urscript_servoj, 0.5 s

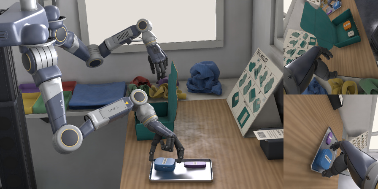R joints 54 32 -78 94 -12 -88 34, 494 -318 40, -15 -45 -88, 95 -31 0, 87, tips 15 -4 124, 24 98 126, 6 98 125, -10 40 66, -22 39 59. L joints 48 58 -51 79 67 -94 -57, 538 277 171, 7 19 -98, -36 92 15, 51, tips 15 -13 124, 24 -80 125, 6 -80 125, -10 -40 67, -22 -39 59. Torso joints 621. Base. Camera 340 -1722 810, 6 94 -34, 99 -8 -6
servoj([0.9483, 0.5630, -1.3689, 1.6359, -0.2115, -1.5405, 0.5858]) # right
rq_move(23) # right
set_thumb([0.015, -0.004, 0.124]) # right
set_index([0.024, 0.098, 0.126]) # right
set_middle([0.006, 0.098, 0.125]) # right
set_ring([-0.010, 0.040, 0.066]) # right
set_little([-0.022, 0.039, 0.059]) # right
servoj([0.8337, 1.0191, -0.8835, 1.3795, 1.1777, -1.6456, -0.9912]) # left
rq_move(118) # left
set_thumb([0.015, -0.013, 0.124]) # left
set_index([0.024, -0.080, 0.125]) # left
set_middle([0.006, -0.080, 0.125]) # left
set_ring([-0.010, -0.040, 0.067]) # left
set_little([-0.022, -0.039, 0.059]) # left
set_torso([0.621])
set_base([0.000, 0.000, 0.0000])

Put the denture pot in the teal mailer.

servoj([0.9557, 0.5486, -1.3786, 1.6192, -0.2255, -1.5155, 0.5949]) # right
rq_move(47) # right
set_thumb([0.015, 0.001, 0.124]) # right
set_index([0.024, 0.094, 0.126]) # right
set_middle([0.006, 0.093, 0.125]) # right
set_little([-0.021, 0.039, 0.059]) # right
set_thumb([0.015, -0.013, 0.125]) # left
set_index([0.024, -0.079, 0.125]) # left
set_ring([-0.010, -0.041, 0.067]) # left
set_little([-0.021, -0.039, 0.059]) # left
set_base([0.000, 0.000, -0.0002])
